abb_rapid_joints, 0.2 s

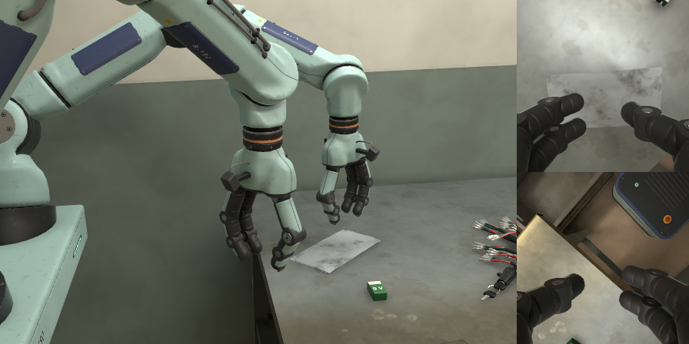R joints -11 31 11 110 -46 61 -104, 520 -90 173, -2 2 -100, -64 76 3, 39, tips 0 -32 177, 15 30 178, -15 30 178. L joints 4 54 13 69 -56 74 41, 729 217 104, 2 2 -100, -76 -65 -3, 39, tips 0 31 177, 15 -30 178, -15 -30 178. Torso joints 492. Camera 424 -954 606, 10 94 -32, 99 -11 -3
T_ROB_R: MoveAbsJ [-10.8,31.0,11.5,109.6,-46.0,60.9,-104.3], vmax, fine, tool0;
T_ROB_R: g_MoveTo 38.8;
T_ROB_R: Set_thumb [0.0,-31.5,176.7];
T_ROB_R: Set_index [15.2,29.8,177.8];
T_ROB_R: Set_middle [-15.2,29.8,177.8];
T_ROB_L: MoveAbsJ [3.9,53.7,12.7,69.1,-56.4,74.5,40.9], vmax, fine, tool0;
T_ROB_L: g_MoveTo 38.9;
T_ROB_L: Set_thumb [0.0,31.4,176.7];
T_ROB_L: Set_index [15.2,-29.8,178.1];
T_ROB_L: Set_middle [-15.2,-30.1,178.4];
Set_torso [492.3];

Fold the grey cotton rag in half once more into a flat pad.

T_ROB_R: MoveAbsJ [-10.7,31.0,11.5,109.7,-46.0,60.8,-104.3], vmax, fine, tool0;
T_ROB_R: g_MoveTo 38.7;
T_ROB_R: Set_thumb [0.0,-30.9,176.6];
T_ROB_R: Set_index [15.2,29.2,177.6];
T_ROB_R: Set_middle [-15.2,29.3,177.7];
T_ROB_L: MoveAbsJ [6.3,55.0,13.8,71.8,-57.7,70.2,44.4], vmax, fine, tool0;
T_ROB_L: Set_thumb [0.0,30.7,176.4];
T_ROB_L: Set_index [15.2,-29.3,178.3];
T_ROB_L: Set_middle [-15.2,-30.4,178.6];
